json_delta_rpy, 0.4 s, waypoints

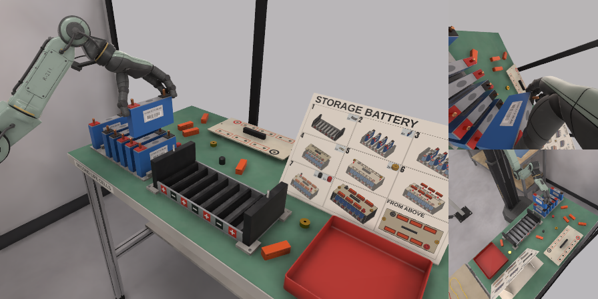R 612 -183 1082, 0 -50 -87, 100 -5 3, 115, tips 20 -23 141, 28 138 141, 6 138 143, -16 129 143. Base. Camera 49 -851 1414, 71 50 -49, 58 -81 2

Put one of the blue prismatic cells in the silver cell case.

{"arm": {"position": {"x": -10.6, "y": -118.9, "z": 2.5}, "rotation": {"roll": -0.3, "pitch": -1.0, "yaw": 0.5}, "thumb": {"thumb_x": -2.7, "thumb_y": 28.2, "thumb_z": 7.0}, "index": {"index_x": -1.4, "index_y": -21.4, "index_z": 5.9}, "middle": {"middle_x": 0.3, "middle_y": -13.4, "middle_z": 2.2}, "ring": {"ring_x": 0.0, "ring_y": -1.0, "ring_z": 0.0}}}
